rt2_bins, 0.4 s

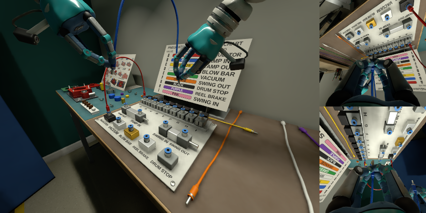R 500 -67 199, 39 46 -80, -17 89 42, 4, tips 0 -4 122, 7 0 123, 0 13 122, -13 0 121. L 447 125 238, 19 -50 -85, 46 81 -37, 5, tips 0 6 123, 3 0 121, 0 -12 122, -13 0 121. Base. Head 0 25. Camera 168 0 248, 91 0 -42, 0 -100 0

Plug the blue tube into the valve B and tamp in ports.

0 172 154 111 131 125 119 255 128 126 130 131 128 131 128 131 130 125 128 131 155 121 103 117 124 149 255 128 128 128 128 128 128 128 128 128 128 128 128 128 128 128 128 128
